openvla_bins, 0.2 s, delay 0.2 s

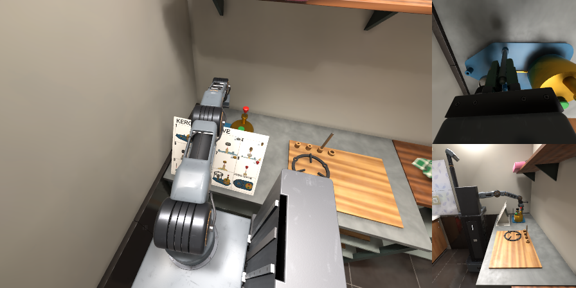R 27 -197 1037, 3 42 91, 99 10 -8, 12. Base. Head -75 52. Camera 836, 0 -61 -79

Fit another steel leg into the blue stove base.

127 129 129 128 128 128 22 128 128 128 128 128
